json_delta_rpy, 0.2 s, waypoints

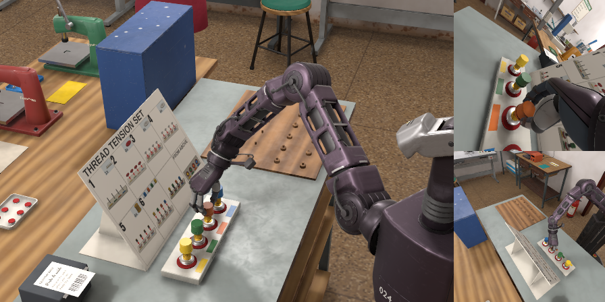R 209 -557 81, 0 1 -100, 99 11 0, 21, tips 8 21 104, 20 54 105, 4 55 105, -8 33 50, -18 33 45. Base. Camera 860 538 1127, -45 -69 -57, -83 56 -2

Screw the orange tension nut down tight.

{"arm": {"position": {"x": 0.3, "y": -0.8, "z": 0.6}, "rotation": {"roll": -0.3, "pitch": 0.0, "yaw": -28.3}, "grip": 0.06, "thumb": {"thumb_x": 11.2, "thumb_y": 26.5, "thumb_z": -9.9}, "index": {"index_x": -2.4, "index_y": -11.4, "index_z": -4.1}, "middle": {"middle_x": 0.4, "middle_y": -12.6, "middle_z": -5.0}, "ring": {"ring_x": -0.1, "ring_y": 0.6, "ring_z": -1.1}, "little": {"little_x": 0.2, "little_y": 0.5, "little_z": -1.2}}, "base": {"forward": -0.1, "left": -0.1, "turn_left": 0.0}}
